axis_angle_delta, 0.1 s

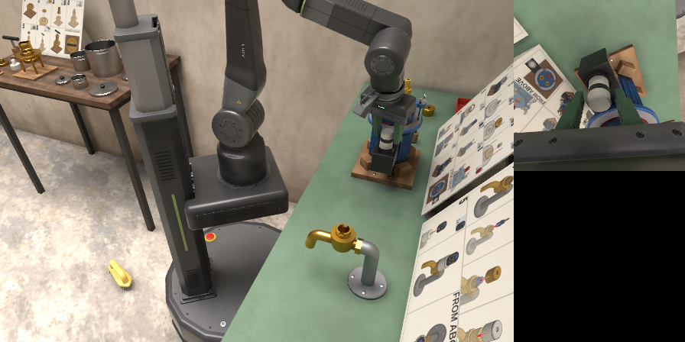R 388 -223 930, 23 15 -96, -55 84 0, 42. Base. Camera -49 -948 1459, 12 78 -61, 98 -20 -6

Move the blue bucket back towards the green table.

position: -0.3 -0.1 1.9; rotation: -0.09 1.00 -0.02 0.5
base: 0.0 0.0 0.0
